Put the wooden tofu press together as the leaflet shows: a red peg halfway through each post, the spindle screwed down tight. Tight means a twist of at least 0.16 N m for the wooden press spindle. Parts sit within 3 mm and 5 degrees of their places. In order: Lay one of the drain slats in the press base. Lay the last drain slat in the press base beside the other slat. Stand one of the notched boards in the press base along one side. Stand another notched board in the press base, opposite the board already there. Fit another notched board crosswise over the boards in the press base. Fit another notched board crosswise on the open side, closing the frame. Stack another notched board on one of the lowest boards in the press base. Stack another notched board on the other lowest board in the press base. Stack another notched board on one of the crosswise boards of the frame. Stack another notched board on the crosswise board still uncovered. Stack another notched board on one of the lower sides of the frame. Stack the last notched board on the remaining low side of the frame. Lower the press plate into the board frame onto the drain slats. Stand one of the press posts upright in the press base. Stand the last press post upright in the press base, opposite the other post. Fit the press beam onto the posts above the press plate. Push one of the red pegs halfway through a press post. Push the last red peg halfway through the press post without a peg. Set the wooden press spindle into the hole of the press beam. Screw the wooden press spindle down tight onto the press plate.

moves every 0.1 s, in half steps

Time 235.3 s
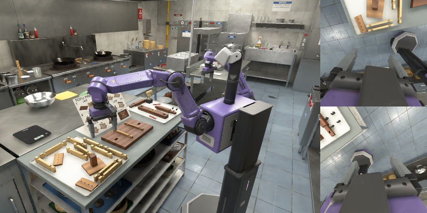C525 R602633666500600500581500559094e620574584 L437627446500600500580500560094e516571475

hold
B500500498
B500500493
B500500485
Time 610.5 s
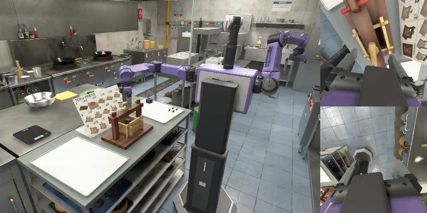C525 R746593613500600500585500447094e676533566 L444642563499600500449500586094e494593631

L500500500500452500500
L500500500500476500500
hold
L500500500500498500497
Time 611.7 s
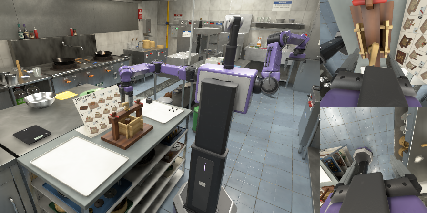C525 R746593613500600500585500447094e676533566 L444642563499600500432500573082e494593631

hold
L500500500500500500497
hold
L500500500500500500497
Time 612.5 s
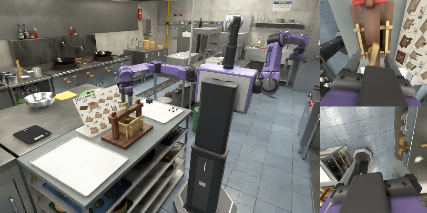C525 R746593613500600500585500447094e676533566 L444642563499600500432500573070e494593631

hold
L500500500500500500497
hold
L500500500500500500497
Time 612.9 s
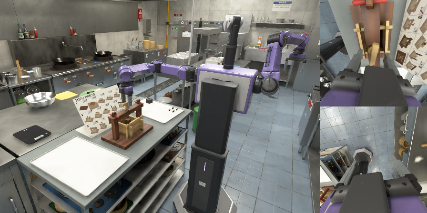C525 R746593613500600500585500447094e676533566 L444642563499600500432500573064e494593631

hold
L501498498500500500497
hold
L501498498500500500497
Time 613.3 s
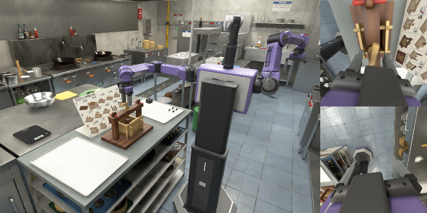C525 R746593613500600500585500447094e676533566 L444642563499600500432500573058e494593631

L500500500
L500500500500500500497
hold
L500500500500500500497
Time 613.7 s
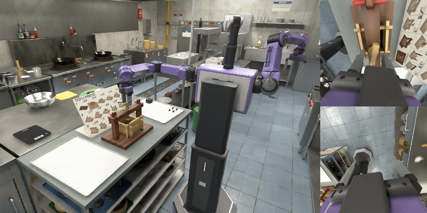C525 R746593613500600500585500447094e676533566 L444642563499600500432500573052e494593631

hold
L500500500500500500497
hold
L500500500500500500497
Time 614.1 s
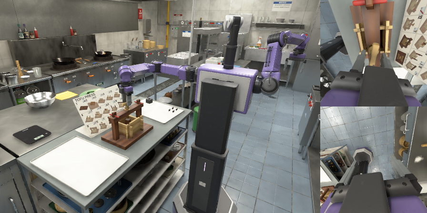C525 R746593613500600500585500447094e676533566 L444642563499600500432500573046e494593631

hold
L500500500500500500497
hold
L500500500500500500497
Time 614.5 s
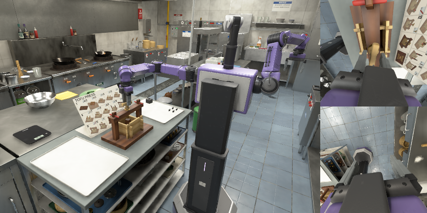C525 R746593613500600500585500447094e676533566 L444642563499600500432500573040e494593631

hold
L500500500500500500497
hold
L502500501500500500497
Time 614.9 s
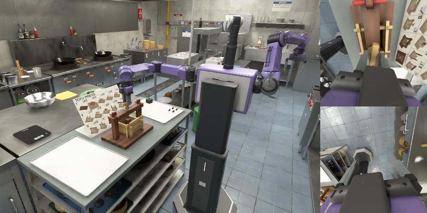C525 R746593613500600500585500447094e676533566 L444642563499600500432500573034e494593631

hold
L500500500500500500497
hold
L501500498500500500497
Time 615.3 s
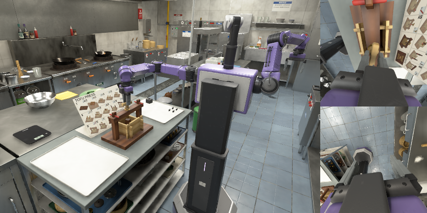C525 R746593613500600500585500447094e676533566 L444642563499600499432500573028e494593631

hold
L500500500500500500497
L500498500
L500498500500500500497
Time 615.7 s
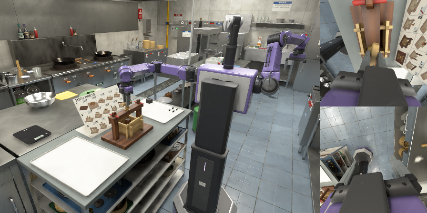C525 R746593613500600500585500447094e676533566 L444642563499600500432500573022e494593631

hold
L500500500500500500497
L500500500500514500500
L500502500500538500497
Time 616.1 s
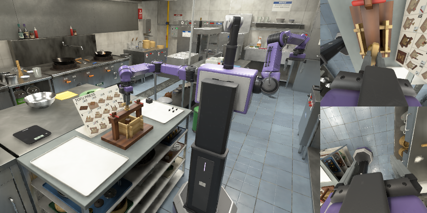C525 R746593613500600500585500447094e676533566 L444642563499600499435500576018e494593631

L500502500500568500500
L500502500500596500500
L500502500500618500500
L500502500500630500500
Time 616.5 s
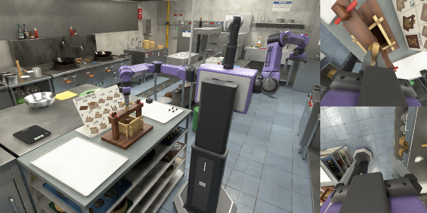C525 R746593613500600500585500447094e676533566 L444642563499600500488500599017e494593631

L500502500500634500500
L500502500500636500500
L500502500498638499500
L500502500498638499500
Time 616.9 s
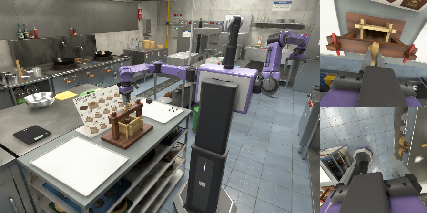C525 R746593613500600500585500447094e676533566 L444643564499600500566500575017e494593631

L500502500498638499500
L501502498500636500500
L499502497500636500500
L499502497498636499500
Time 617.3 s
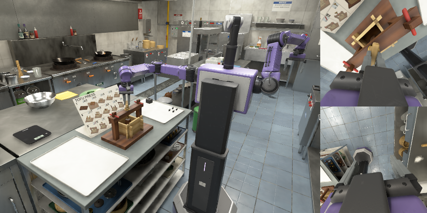C525 R746593613500600500585500447094e676533566 L444643564500600501599500512017e494594631

L498502499498630499500
L498502499498616499500
L500502500500594500500
L501500498500574500500
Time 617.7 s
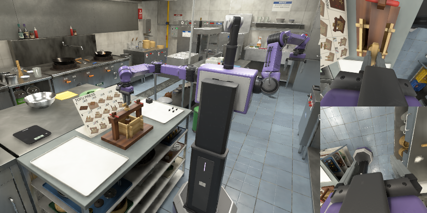C525 R747593613500600500585500447094e677533566 L445643564500600500579500439017e494594631

L501500498500548500500
L498500499500526500500
hold
hold
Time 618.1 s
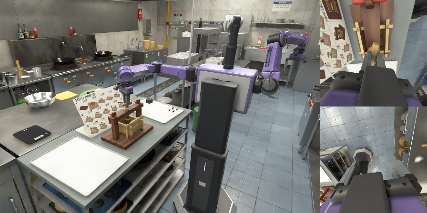C525 R746593613500600500585500447094e676533566 L445643564500600500568500427017e494594631

hold
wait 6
L500500500500500500540
L500500500500500500540
L500500500500500500540
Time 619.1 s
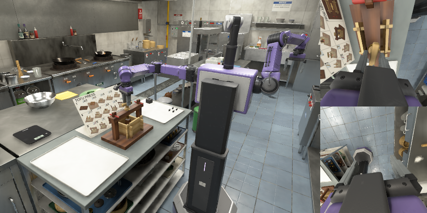C525 R746593613500600500585500447094e676533566 L445643564501600500568500427051e494594631

L501500498500500500540
L501500498499500502535
hold
L500500500500488500500
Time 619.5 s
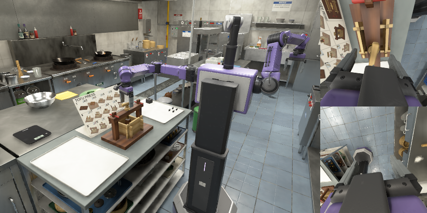C525 R746593613500600500585500447094e676533566 L445643563500600500568500427094e494594631

L500500500500464500500
L500500500500434500500
L500500500500406500500
L500500500500384500500
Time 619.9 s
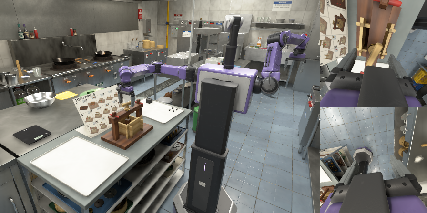C525 R746593613500600500585500447094e676533566 L444643564500600500589500454094e494594631

L500500500500372500500
L500500500500366500500
L502498501500364500500
L502498501500364500500
